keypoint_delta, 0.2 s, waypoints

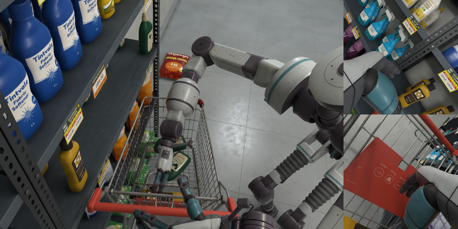R -5 1249 717, -20 88 -44, -17 -47 -86, 85, tips 21 5 153, 30 110 155, 6 110 154. L 1 771 402, -60 16 78, 77 -14 62, 119, tips 21 13 152, 30 -130 154, 6 -130 154. Camera 1923, 3 74 67, 100 -4 0

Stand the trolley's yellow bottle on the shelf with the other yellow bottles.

R512532495510501542517528519t500500500m500500500 L500500500
